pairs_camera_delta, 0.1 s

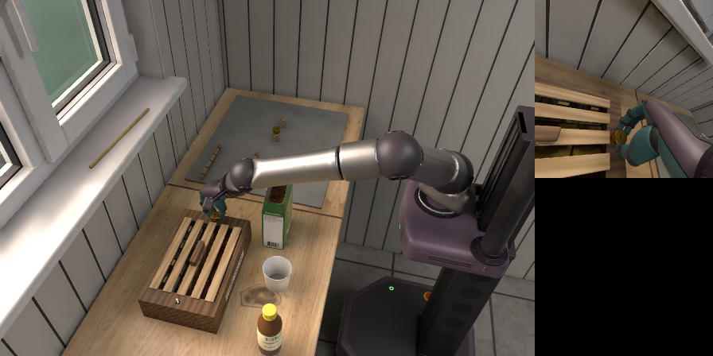R -145 99 1271, 0 73 69, -75 -46 48, 17, tips 11 30 124, 24 62 126, 6 62 124, -10 43 56, -22 42 51. Base. Camera 1052, -1 -72 -69

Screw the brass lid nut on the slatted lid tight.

position x=+0 y=+0 z=+0 rotation rx=+0.1 ry=+5.8 rz=+5.4 grip=-15 thumb thumb_x=+13 thumb_y=+33 thumb_z=-14 index index_x=-3 index_y=-18 index_z=-7 middle middle_x=-1 middle_y=-12 middle_z=-5 ring ring_x=+0 ring_y=+0 ring_z=+0 little little_x=+0 little_y=+0 little_z=+0 | base forward=+0 left=+0 turn_left=+0.0
